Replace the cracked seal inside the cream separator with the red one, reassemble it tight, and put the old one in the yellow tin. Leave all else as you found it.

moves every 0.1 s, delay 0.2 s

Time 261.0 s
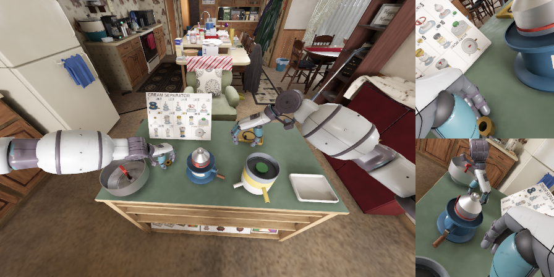C545 R547625366500600500404500526056t521520653i530596655m506596654e646593280 L447668369500600500450500413034t521472653i529416655m506419655e351558287 E500545

L500488500t500495500i500505500
L499491500t500495500i500505500
L500493500t500495500i500505500e500493501
Lt500495500i500505500
L501499500t500495500i500505500
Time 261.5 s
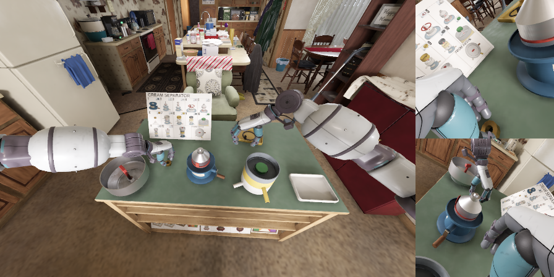C545 R547625366500600500404500526056t521520653i530596655m506596654e646593281 L446663369500600500450500413024t521465653i529424655m506417655e350555286 E500545

Lt500495500i500505500
Lt500495500i500506500
Lt500495500i500506500
Lt500495500i500505500
Lt500495500
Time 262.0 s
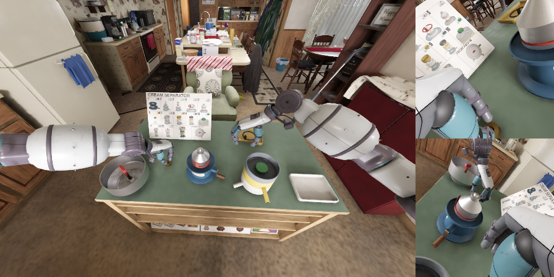C545 R547624366500600500404500526056t521520653i530596655m506596654e646593281 L447662369500600500450500413013t522458653i529432655m506417655e351555286 E500545

Lt500495500
Lt500496500
Lt500496500
Lt500501500i500496500m500498500
Lt500514501i501481502m500494500
